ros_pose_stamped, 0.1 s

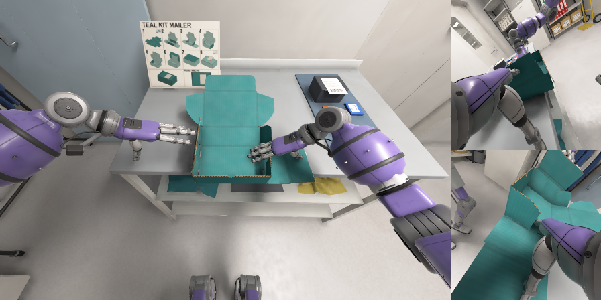R 460 -196 816, 0 -8 -100, 8 99 -8, 96, tips -4 -28 112, 26 142 99, 7 156 98, -18 146 96. L 433 192 920, 4 -19 -98, -20 96 -19, 96, tips 18 31 114, 26 -142 99, 4 -161 91, -18 -145 97. Base. Head 0 54. Camera 150 0 1326, 58 0 -81, 0 -100 0
right_pose: {position: {x: 0.4596, y: -0.1961, z: 0.8164}, orientation: {x: 0.043, y: 0.998, z: -0.042, w: 0.001}}
right_gripper: {position: 0.0960}
right_thumb: {thumb_x: -0.0044, thumb_y: -0.0277, thumb_z: 0.1120}
right_index: {index_x: 0.0262, index_y: 0.1421, index_z: 0.0989}
right_middle: {middle_x: 0.0071, middle_y: 0.1564, middle_z: 0.0982}
right_ring: {ring_x: -0.0181, ring_y: 0.1461, ring_z: 0.0960}
left_pose: {position: {x: 0.4327, y: 0.1924, z: 0.9196}, orientation: {x: -0.103, y: 0.990, z: -0.096, w: 0.010}}
left_gripper: {position: 0.0960}
left_thumb: {thumb_x: 0.0175, thumb_y: 0.0312, thumb_z: 0.1139}
left_index: {index_x: 0.0265, index_y: -0.1418, index_z: 0.0993}
left_middle: {middle_x: 0.0043, middle_y: -0.1614, middle_z: 0.0911}
left_ring: {ring_x: -0.0179, ring_y: -0.1448, ring_z: 0.0975}
base: {forward: 0.0000, left: 0.0000, turn_left: 0.000}
head: {pan: 0.001, tilt: 0.951}

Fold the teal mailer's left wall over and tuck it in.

right_pose: {position: {x: 0.4581, y: -0.1973, z: 0.8111}, orientation: {x: 0.040, y: 0.998, z: -0.054, w: -0.003}}
right_thumb: {thumb_x: -0.0074, thumb_y: -0.0257, thumb_z: 0.1130}
right_index: {index_x: 0.0242, index_y: 0.1471, index_z: 0.0929}
right_middle: {middle_x: 0.0151, middle_y: 0.1524, middle_z: 0.1022}
right_ring: {ring_x: -0.0183, ring_y: 0.1453, ring_z: 0.0975}
left_pose: {position: {x: 0.4294, y: 0.1731, z: 0.9254}, orientation: {x: -0.112, y: 0.993, z: -0.042, w: 0.003}}
left_index: {index_x: 0.0266, index_y: -0.1456, index_z: 0.0942}
left_middle: {middle_x: 0.0063, middle_y: -0.1554, middle_z: 0.0991}
base: {forward: -0.0001, left: -0.0001, turn_left: 0.000}
head: {pan: 0.003, tilt: 0.950}
